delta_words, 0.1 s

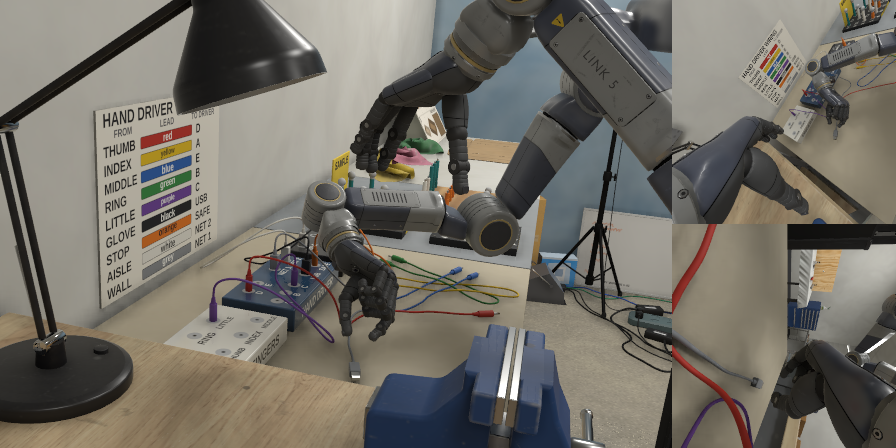R 65 443 970, -22 60 -77, 96 0 -27, 13, tips 15 27 125, 15 66 125, 7 44 74, -10 40 66, -21 39 59. L 102 162 782, -5 100 -2, 70 2 -72, 96, tips 15 12 123, 21 -106 124, 4 -106 125, -13 -107 122, -28 -104 102. Base. Camera 500, 2 28 96, 100 -6 0

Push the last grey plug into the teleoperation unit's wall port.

R left 3 down 15 near 8 tipaway 0 close 1t500500500i500500500m500500500r500500499l500500500 L right 0 B500500500
